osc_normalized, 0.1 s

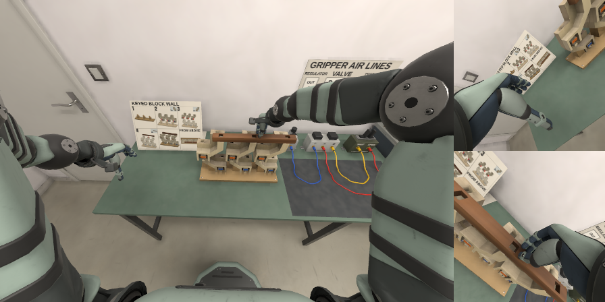R 590 -117 324, -1 12 -99, 100 2 0, 7, tips 12 29 104, 18 49 105, 3 49 105, -10 50 102. L 419 334 329, 0 0 -100, -100 0 0, 79, tips 13 7 104, 17 -85 105, 3 -85 106, -11 -86 102. Base. Camera 133 3 728, 67 1 -75, 2 -100 0

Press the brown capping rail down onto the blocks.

[-0.005, -0.003, -0.005, 0.000, 0.000, 0.000, 0.83, 0.000, 0.000, 0.000, 0.000, 0.000, 0.000, 0.000, 0.000, 0.000, 0.000, 0.000, 0.000, 0.000, 0.000, 0.000, 0.000, 0.000, 0.000, -0.97, 0.000, 0.000, 0.000, 0.000, 0.000, 0.000, 0.000, 0.000, 0.000, 0.000, 0.000, 0.000, 0.000, 0.000, 0.000]
